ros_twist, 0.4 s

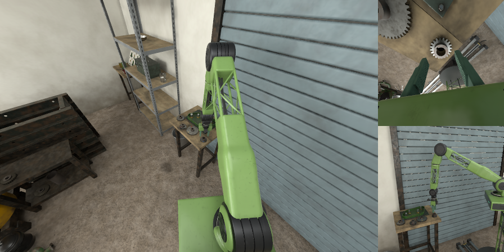R 757 -18 74, 0 0 -100, -7 -100 0, 60. Base. Head -5 46. Camera 20 188 977, 69 -6 -72, -9 -100 0

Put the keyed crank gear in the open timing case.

twist: {linear: {x: 0.000, y: 0.000, z: -0.017}, angular: {x: 0.00, y: 0.00, z: 0.00}}
gripper: {position: 0.060}
cmd_vel: {linear: {x: 0.000, y: 0.000}, angular: {z: 0.000}}
head: {pan: 0.00, tilt: 0.00}
